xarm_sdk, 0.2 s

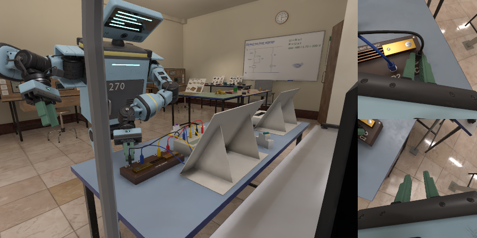R 412 -453 245, 50 0 -86, 61 -71 36, 26. L 481 -228 69, 66 -38 -64, -50 -87 0, 11. Base. Camera 1098 -587 390, -68 70 -24, 72 69 -1
right.set_servo_cartesian([411.7, -452.6, 244.8, 157.4, -20.7, 49.2])
right.set_gripper_position(200)
left.set_servo_cartesian([480.7, -228.5, 69.5, -180.0, -49.9, -30.0])
left.set_gripper_position(84)
base.move(0.0, 0.0, 0.0)

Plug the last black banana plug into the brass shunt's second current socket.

right.set_servo_cartesian([411.6, -452.6, 244.7, 157.4, -20.7, 49.2])
left.set_servo_cartesian([480.7, -228.5, 64.5, -180.0, -49.9, -30.0])
left.set_gripper_position(0)
base.move(0.0, 0.1, 0.0)
